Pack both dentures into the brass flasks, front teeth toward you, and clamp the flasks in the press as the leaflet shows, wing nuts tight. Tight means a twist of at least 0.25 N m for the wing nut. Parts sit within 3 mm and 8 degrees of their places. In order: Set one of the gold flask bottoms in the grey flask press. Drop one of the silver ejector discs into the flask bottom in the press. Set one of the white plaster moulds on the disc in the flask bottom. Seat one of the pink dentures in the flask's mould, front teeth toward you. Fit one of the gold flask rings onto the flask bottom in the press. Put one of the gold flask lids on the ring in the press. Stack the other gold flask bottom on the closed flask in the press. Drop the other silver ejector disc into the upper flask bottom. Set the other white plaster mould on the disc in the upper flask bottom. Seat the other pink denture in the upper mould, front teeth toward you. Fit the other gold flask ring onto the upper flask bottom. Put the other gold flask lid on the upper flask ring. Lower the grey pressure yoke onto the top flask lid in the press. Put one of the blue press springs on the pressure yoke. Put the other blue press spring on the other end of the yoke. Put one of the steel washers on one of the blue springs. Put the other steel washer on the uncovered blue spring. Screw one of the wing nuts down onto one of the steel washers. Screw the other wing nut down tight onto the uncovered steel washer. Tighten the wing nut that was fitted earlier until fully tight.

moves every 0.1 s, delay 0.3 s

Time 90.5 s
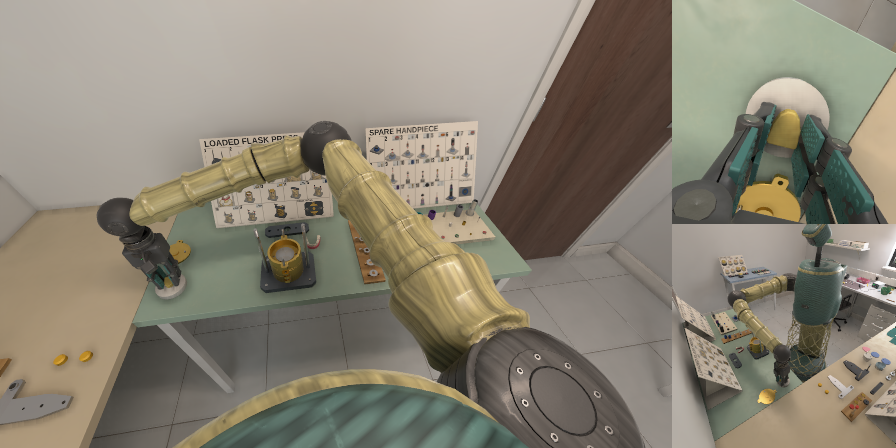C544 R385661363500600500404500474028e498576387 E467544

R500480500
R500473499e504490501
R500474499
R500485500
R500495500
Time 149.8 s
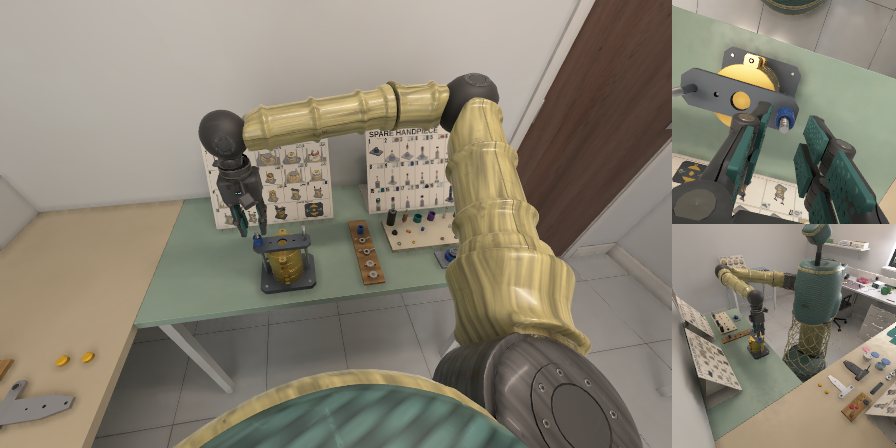C544 R454614370500600501401501486034e570554392 E467544

R545498525
R545506525e547516486
R544514525
R543520525
R541523525500500500500
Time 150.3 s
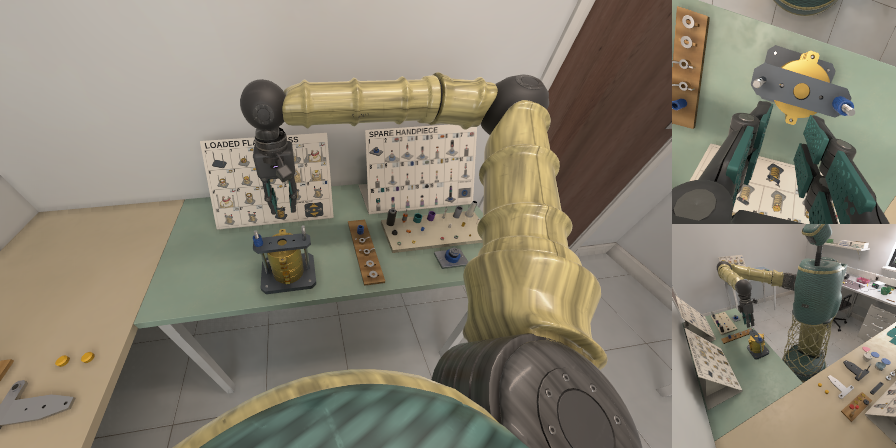C544 R474607381500600501401500486034e591553386 E467544

R539525524
R538527524
R537529523
R536530523500500500500
R535531523
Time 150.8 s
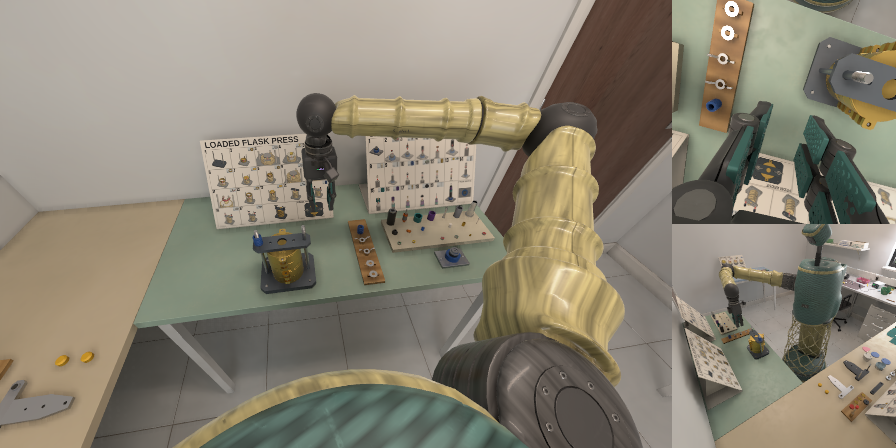C544 R499620396500600500401500486034e616564375 E467544

R534532522
R533534521
R530535519500501500500
R525535515
R516529510
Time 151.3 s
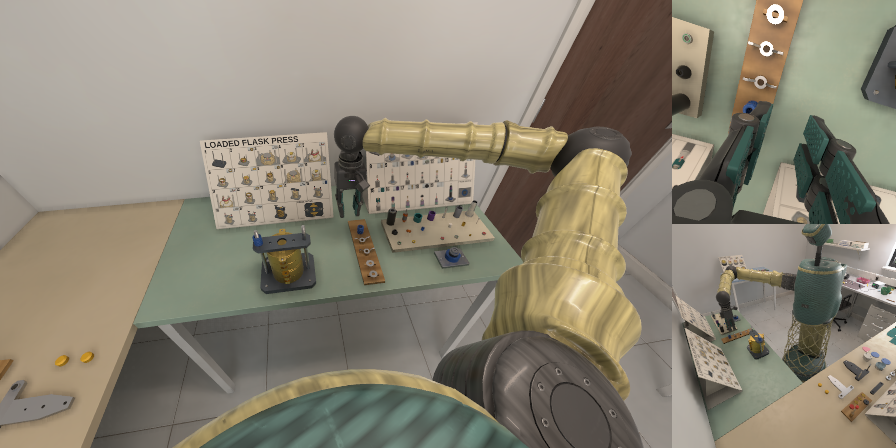C544 R516636407500600500401500486034e627571368 E467544

R508521505
R502511501
hold
hold
hold
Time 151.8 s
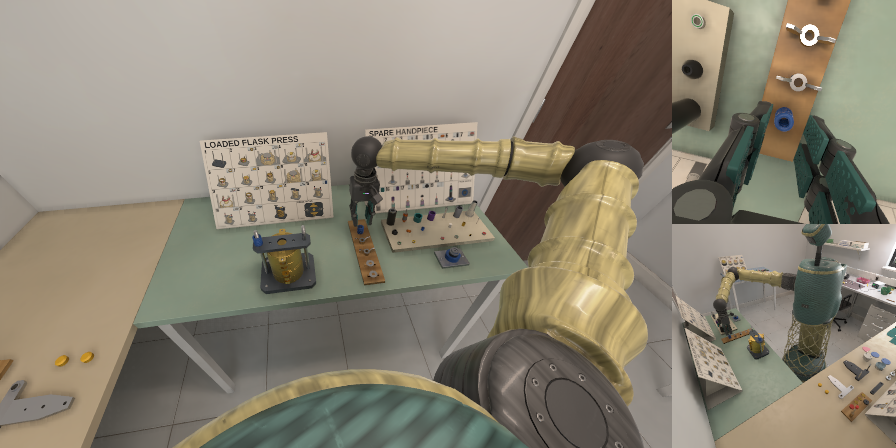C544 R526651413500600499401500486034e633575364 E467544

hold
R499511499e499506501
R498523499
R499525499
R499519500
R500511499
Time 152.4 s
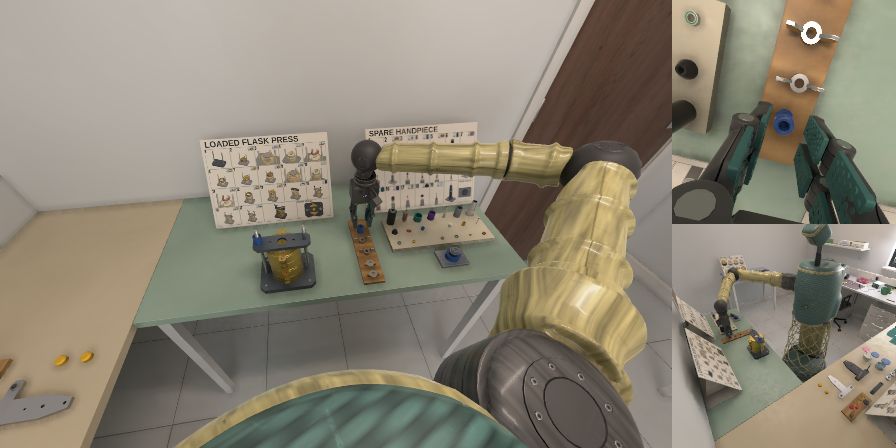C544 R525654414500600500401500486034e633575364 E467544

hold
hold
R499499500500500500466
hold
hold
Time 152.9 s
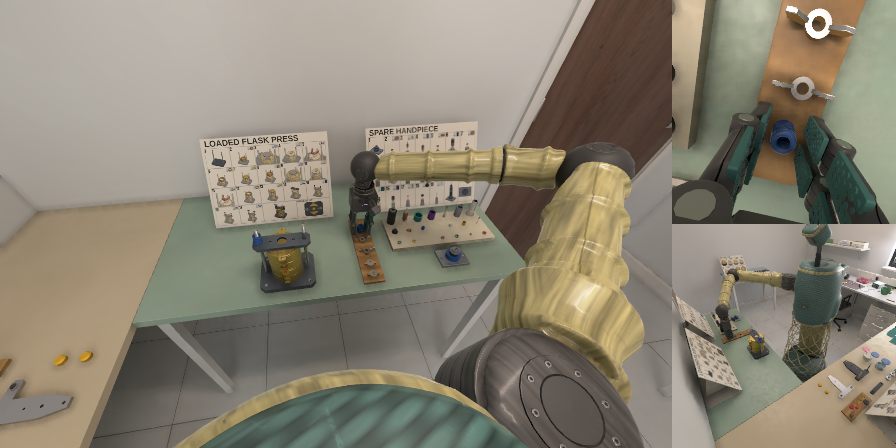C544 R525661413500600500401500486034e632577365 E467544

R501500499
R501498499
R500490499
R499480500
R499474500
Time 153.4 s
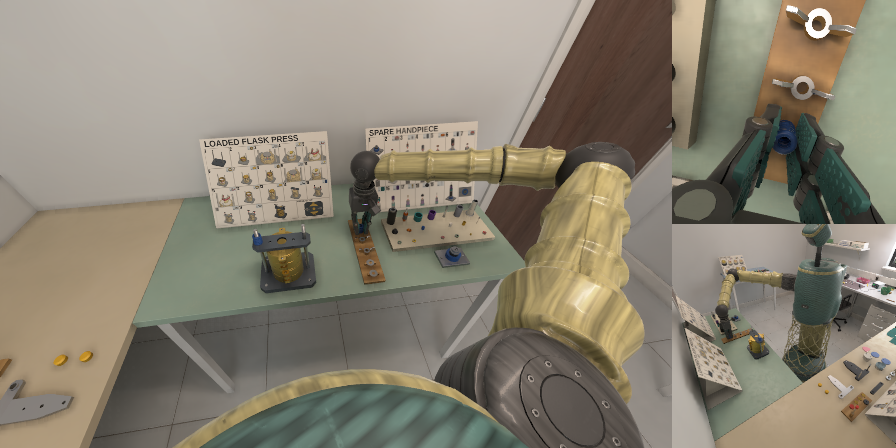C544 R525661413500600500401500486018e632577365 E467544

R500473499
R500483499
R500493500
hold
hold
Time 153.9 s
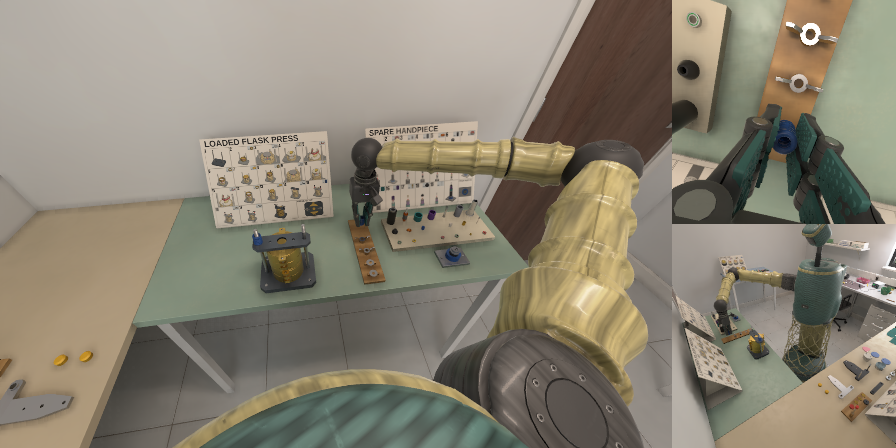C544 R525650413500600500401500486018e633575364 E467544

R494492494
R488483489
R481472483
R476465478
R473461475
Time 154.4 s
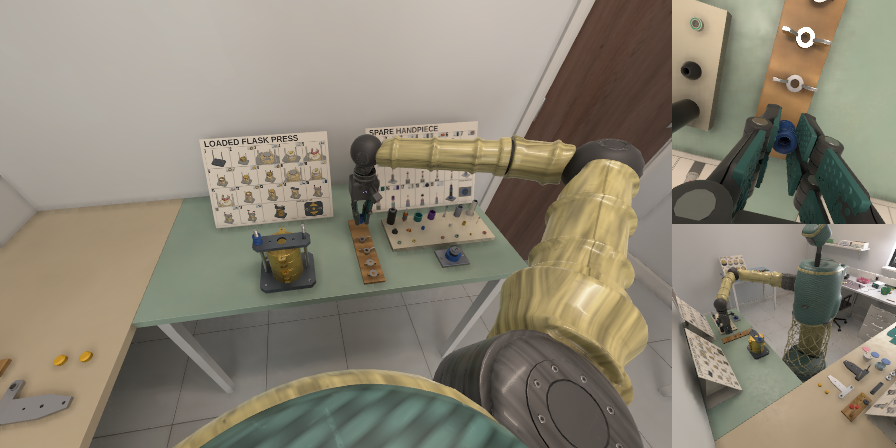C544 R523646411500600500401500486018e632574364 E467544

R472460474
R472461474
R471462473
R469463472e477483514
R467465470500499499500e474484516
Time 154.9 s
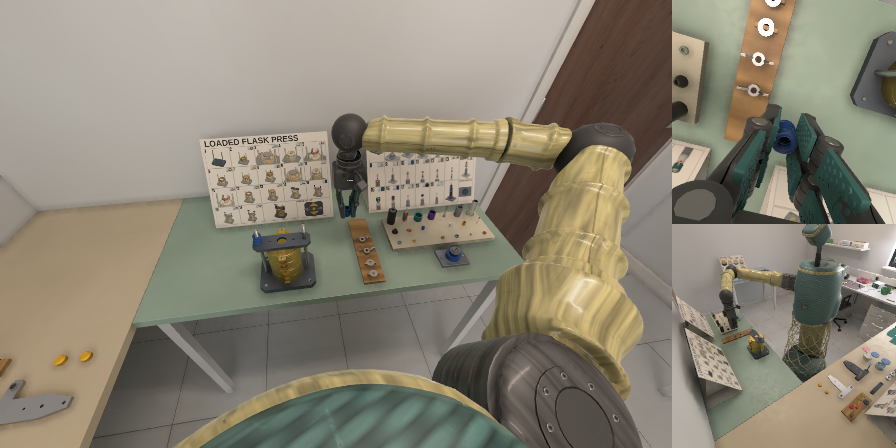C544 R511628400500600500401500486018e627569368 E467544

R465470469
R464476468
R466488468
R470499472
R479509481
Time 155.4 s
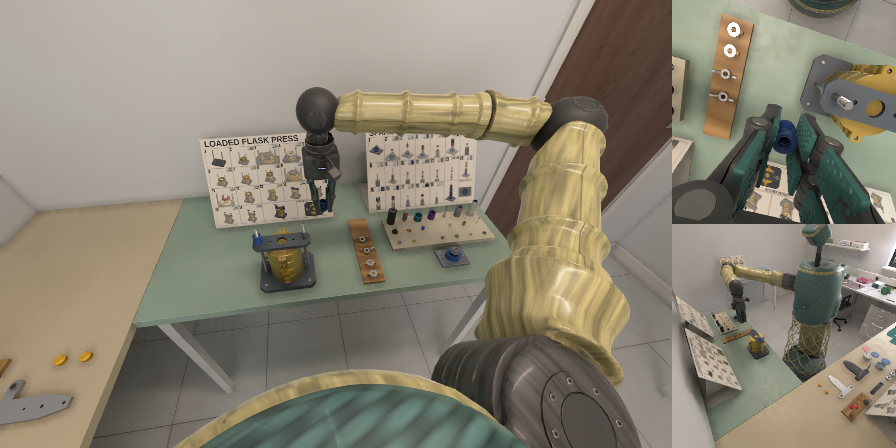C544 R494610384501600501401501486018e614559375 E467544

R489514491
R496511497
hold
hold
hold
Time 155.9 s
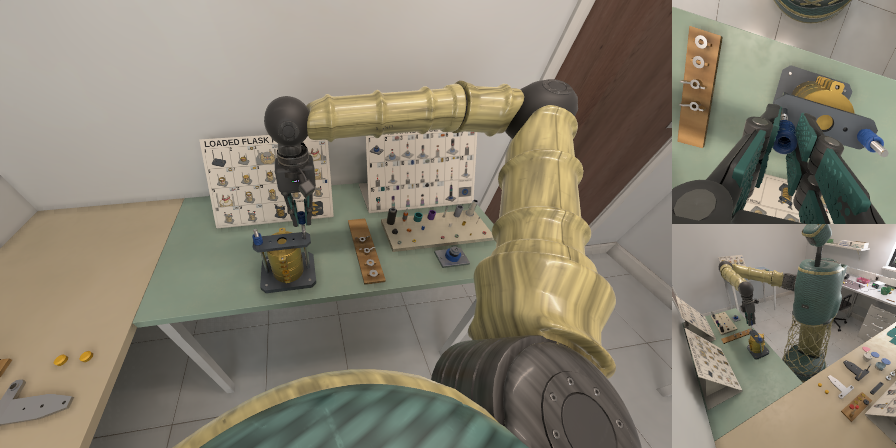C544 R483613374501600500401501486018e602554381 E467544

R500502499
R500505499
R501507499
R500508500
R500515500
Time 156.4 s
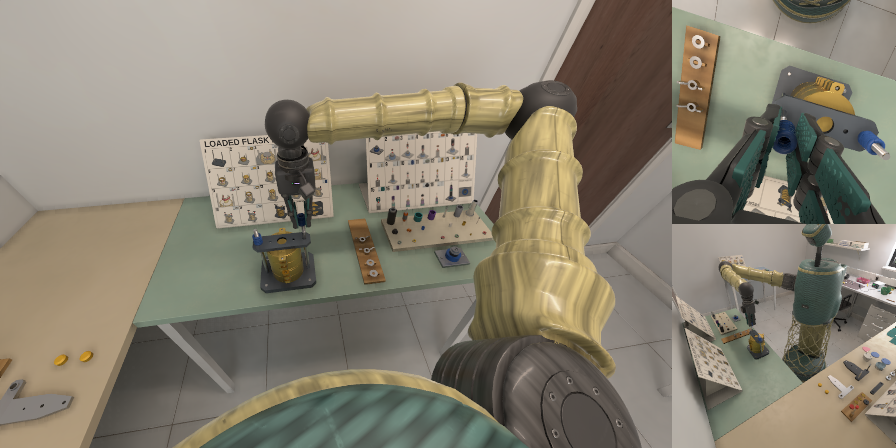C544 R482614374500600500401500486018e601554382 E467544

R500523500e498513503
R501532500e500514502
R501533500e499514502
R501527500
R499516499
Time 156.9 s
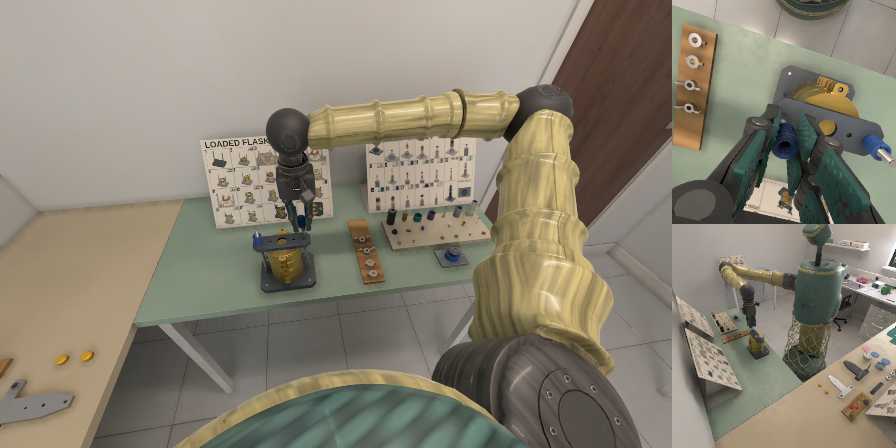C544 R482618375501600502401501486018e601556383 E467544

hold
hold
hold
R499491499
R499483499
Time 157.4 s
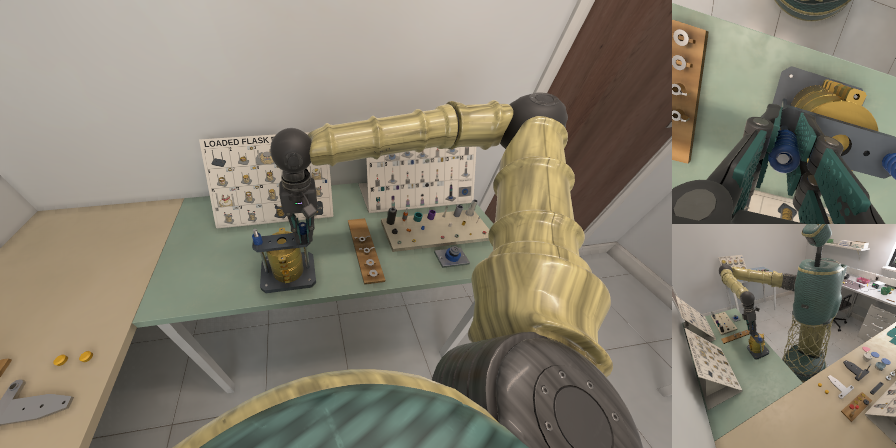C544 R483627374500600500401501486017e601560383 E467544

R499480499
R499482500
R499488500
R500495499
hold
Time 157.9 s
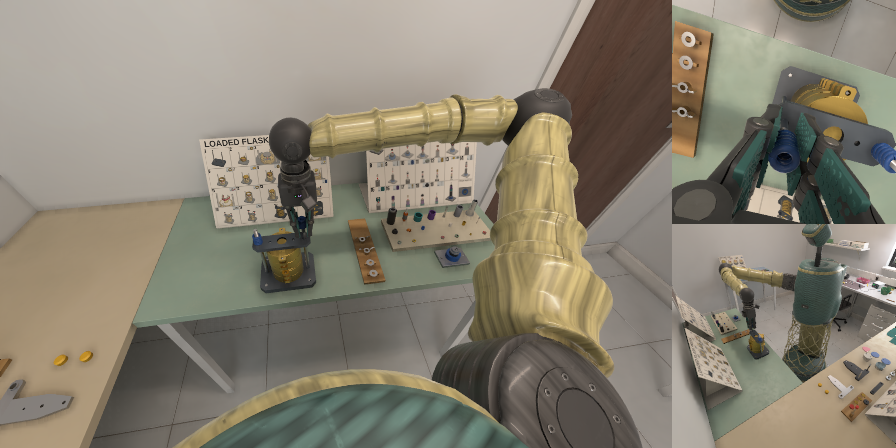C544 R483621374500600500401500486017e602558382 E467544

hold
R500502500501501500500
R500505500
R500507500
R500509500
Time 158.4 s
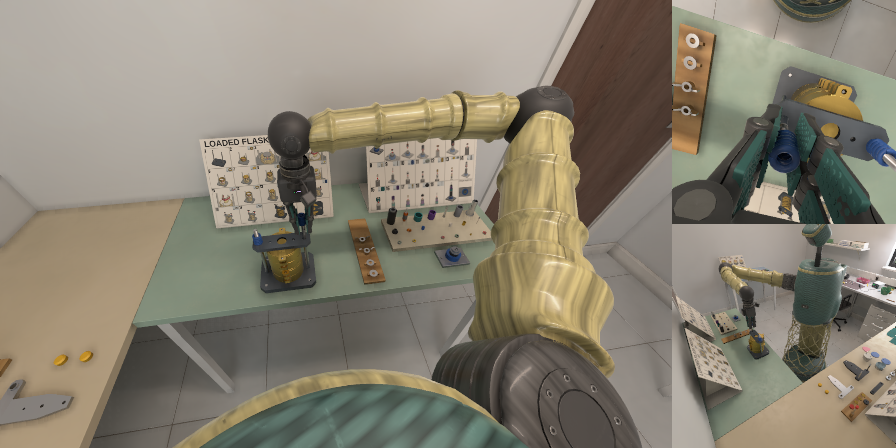C544 R483619374500600501401500486017e602557382 E467544

R500513499
R500518499
R500520500
R499519500
R499515499
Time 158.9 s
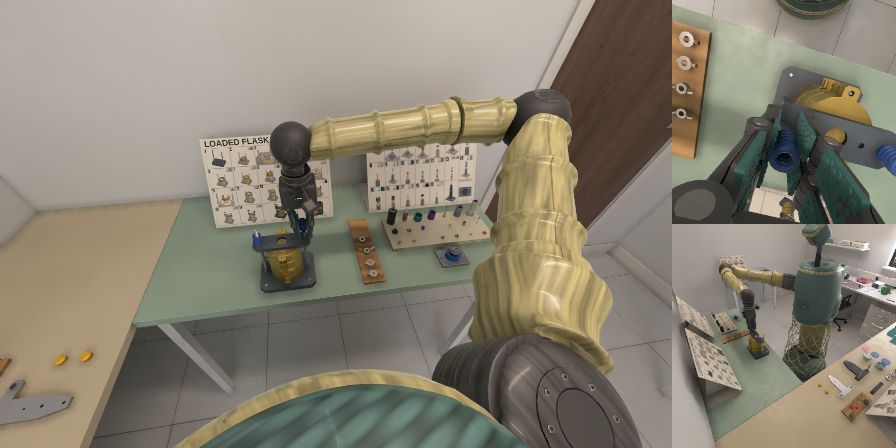C544 R483624374501600501401501486017e602558382 E467544

R500513499
R499514499
hold
hold
R499505499e496505502
